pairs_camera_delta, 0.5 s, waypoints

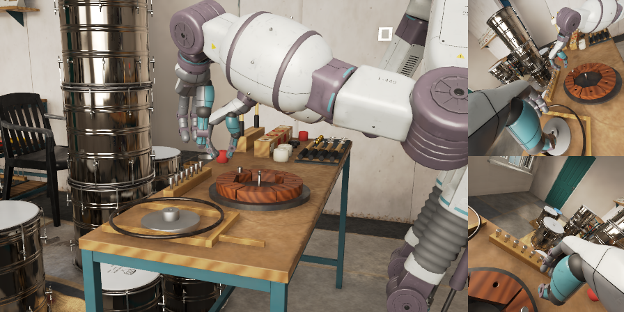R -36 -12 1381, 0 98 22, -94 -7 32, 25, tips 21 35 153, 34 80 154, 9 81 154. L -81 -43 987, 0 97 22, 33 21 -92, 50, tips 21 -23 153, 29 -93 154, 6 -93 154. Camera 390, 1 -98 -22

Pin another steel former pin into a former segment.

R: position x=-63 y=+6 z=+37 rotation rx=-0.1 ry=-0.1 rz=+0.3 grip=+1 thumb thumb_x=+0 thumb_y=-1 thumb_z=+0 index index_x=+0 index_y=+1 index_z=+0 middle middle_x=+0 middle_y=+0 middle_z=+0 | L: position x=+0 y=-1 z=+0 rotation rx=+0.1 ry=+0.0 rz=+0.1 grip=+1 thumb thumb_x=+0 thumb_y=+0 thumb_z=+0 index index_x=+0 index_y=+1 index_z=+0 middle middle_x=+0 middle_y=+0 middle_z=+0
